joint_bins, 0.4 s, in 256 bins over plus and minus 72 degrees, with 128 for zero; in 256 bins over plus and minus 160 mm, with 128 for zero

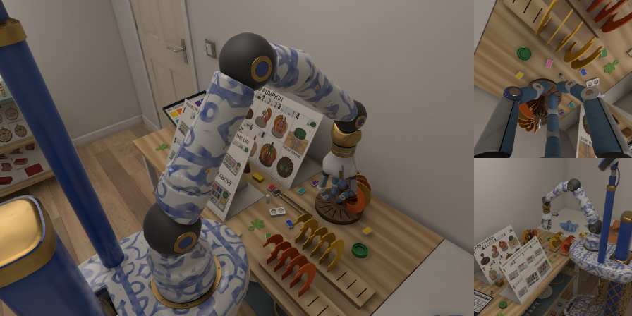R joints 0 29 -7 102 4 51 -110, 510 -45 187, -4 0 -100, -19 98 0, 15, tips 0 -16 147, 13 8 146, -13 8 147. Torso joints 590. Base. Camera -58 -426 821, 44 67 -60, 80 -59 -6

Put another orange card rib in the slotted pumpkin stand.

136 113 124 156 127 117 124 27 128 128 128 128 128 128 128 128 128 128 128 128 128
